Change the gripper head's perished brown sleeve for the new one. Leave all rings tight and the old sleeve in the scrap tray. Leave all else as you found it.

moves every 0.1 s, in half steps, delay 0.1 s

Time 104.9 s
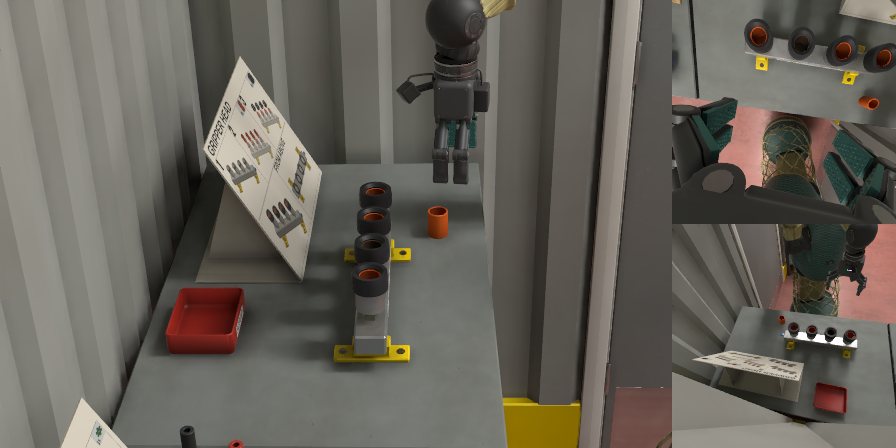C529 R534690635501600500540500591112e631587690

R443534509500606500460e491516393
R443534509500606500460e487522393
R443536509502606502460e483528397
R443534509502606502500
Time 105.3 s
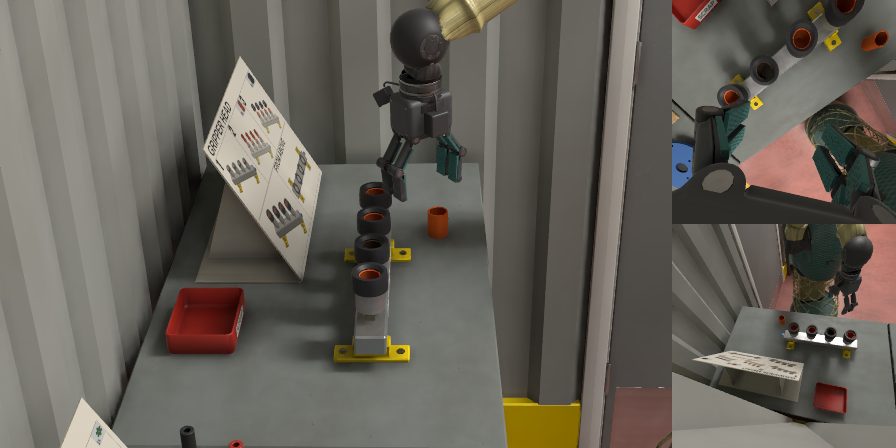C529 R521697637501600500595499533069e628592667

R445534509500604502500
R447532509500600502500e463536440
R450530507500594500500e457530470
R455528510500588500500e452520502
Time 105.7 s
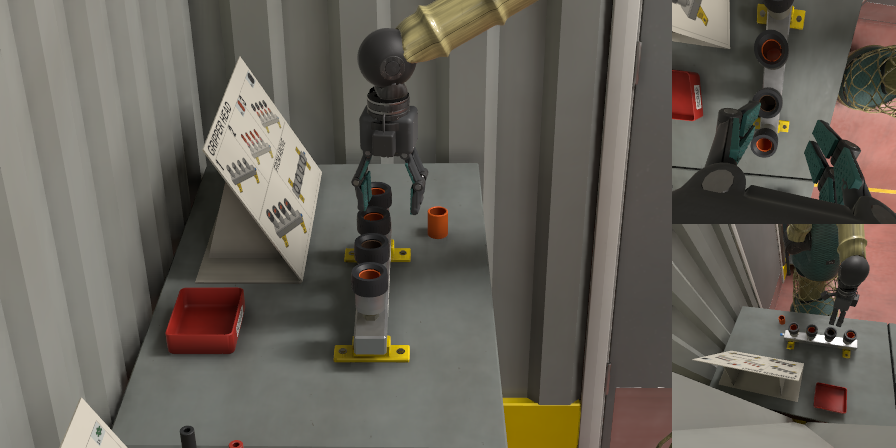C529 R510704639501600500591499458070e620600653

R460528508500580502500e458516506
R468520506500562502500e472516491
R480512503500540502500
R492504500500520502500
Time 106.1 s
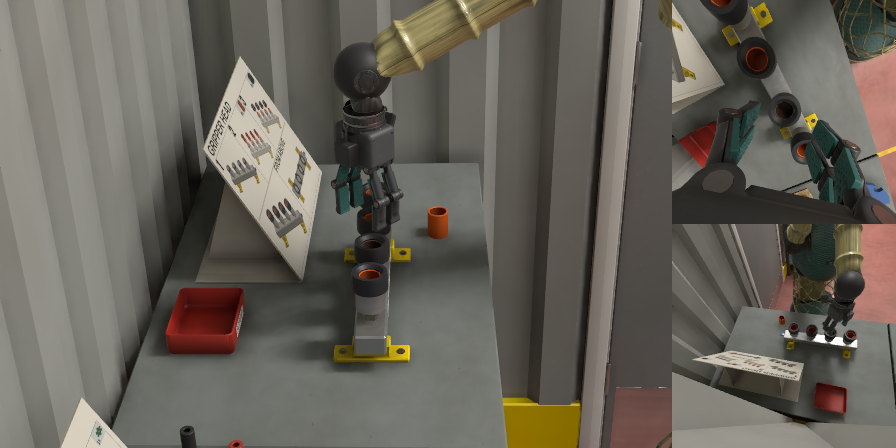C529 R503709640500600500561500421070e613604652

hold
R500500502500500500500
hold
hold
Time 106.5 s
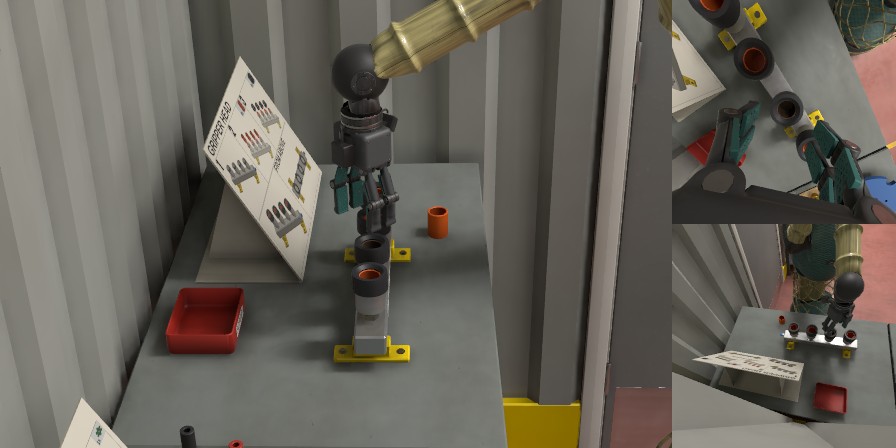C529 R502709641500600500559500419070e613604651

R502506500
R506516502
R510534505
R514552507
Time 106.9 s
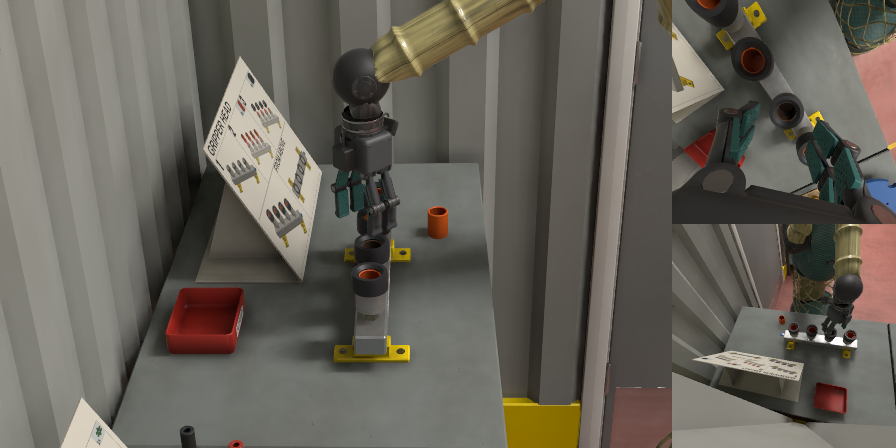C529 R503713641500600500559500419070e612604651

R510558507
R506556504
R502542502
R502526500
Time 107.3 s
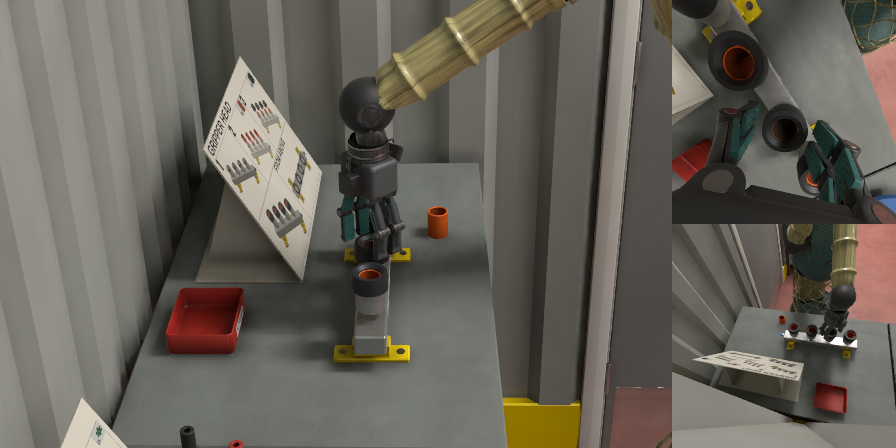C529 R505725642500600500559500419070e609607650

R500512500
hold
hold
R502498500500500500460
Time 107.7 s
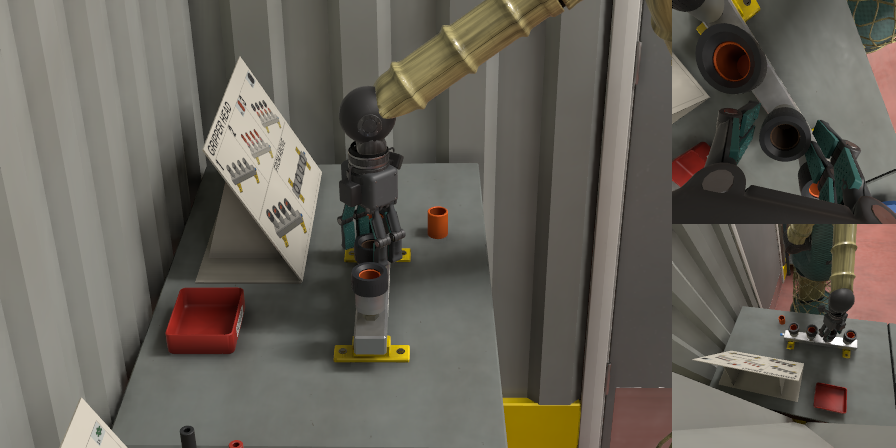C529 R505726642500600500559500419070e608607649

R502498498500500500460
R500500498500500500460
R498502502500500500490
R498502502500500500490
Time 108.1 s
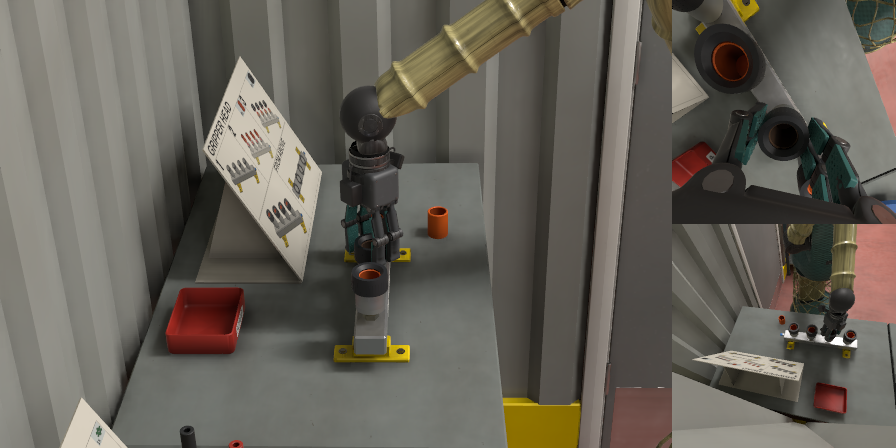C529 R505726642500600500559500419054e608607649

R498502502500500500490
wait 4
R498502502500480500500
R498500502500456500500e488488539
R498500502500426500500
R498500502500402500500
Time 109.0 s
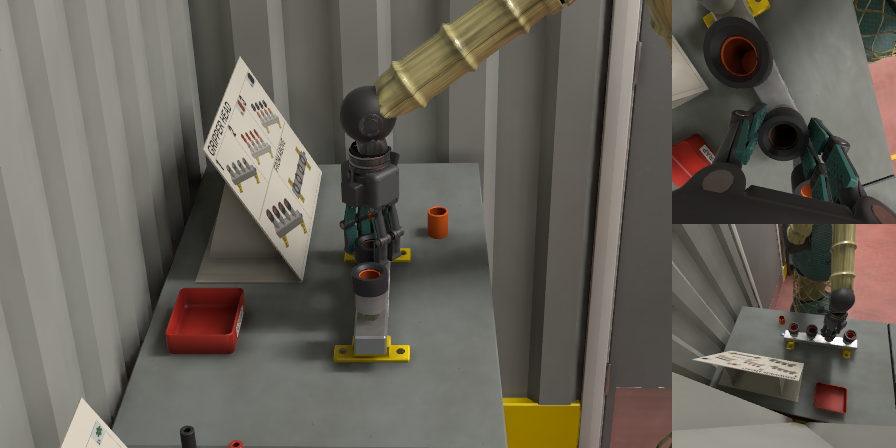C529 R505726642500600500576500435054e606605657

R500500502500392502500e473484593
R500500502500390502500
R500500502500392500500
R500500502500392500500e467500596
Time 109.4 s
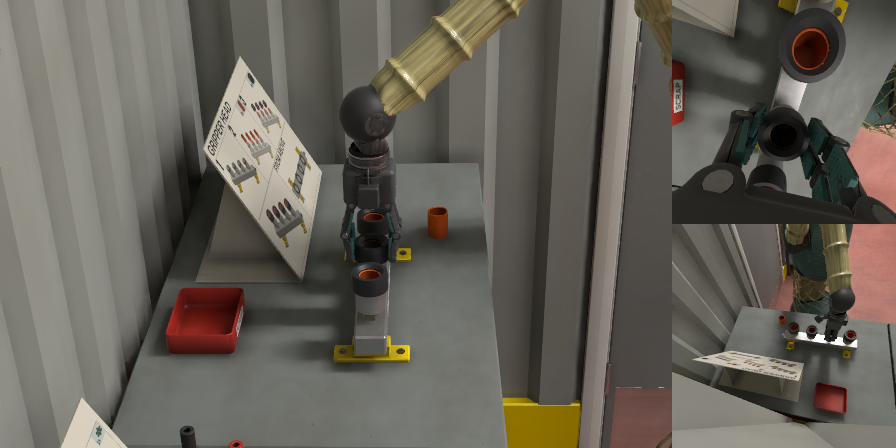C529 R505726642500600501599500511054e600603676

R500498502500392500500
R502498502498392500500
R502498502498392500500e463518596
R502498502498392500500
